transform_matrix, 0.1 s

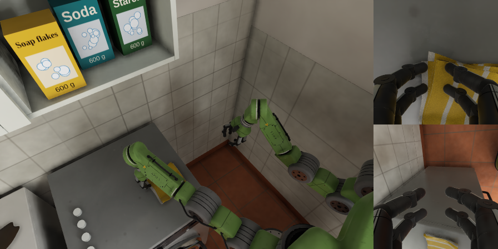R 580 -29 111, 28 17 -94, -96 2 -28, 28, tips 18 -22 147, 18 22 147, -18 22 147, -18 -22 147. L 647 386 27, 1 -8 -100, 17 -98 8, 24, tips 19 20 147, 18 -20 146, -18 -20 146, -18 20 146. Camera 158 479 1000, 53 -33 -78, -55 -83 -3
right matrix: 0.026 -0.959 0.281 0.580 -0.985 0.024 0.173 -0.029 -0.172 -0.281 -0.944 0.111; gripper: 0.028; thumb: 0.018 -0.022 0.147; index: 0.018 0.022 0.147; middle: -0.018 0.022 0.147; ring: -0.018 -0.022 0.147
left matrix: 0.985 0.170 0.009 0.647 0.170 -0.982 -0.081 0.386 -0.005 0.081 -0.997 0.027; gripper: 0.024; thumb: 0.019 0.020 0.147; index: 0.018 -0.020 0.146; middle: -0.018 -0.020 0.146; ring: -0.018 0.020 0.146

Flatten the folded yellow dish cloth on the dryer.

right matrix: 0.026 -0.959 0.281 0.580 -0.985 0.024 0.173 -0.029 -0.173 -0.282 -0.944 0.111; gripper: 0.029; thumb: 0.018 -0.023 0.147; middle: -0.018 0.023 0.147; ring: -0.018 -0.023 0.147
left matrix: 0.986 0.169 0.009 0.647 0.169 -0.982 -0.081 0.387 -0.005 0.081 -0.997 0.026; gripper: 0.029; thumb: 0.019 0.023 0.147; index: 0.018 -0.023 0.146; middle: -0.018 -0.023 0.146; ring: -0.018 0.023 0.146
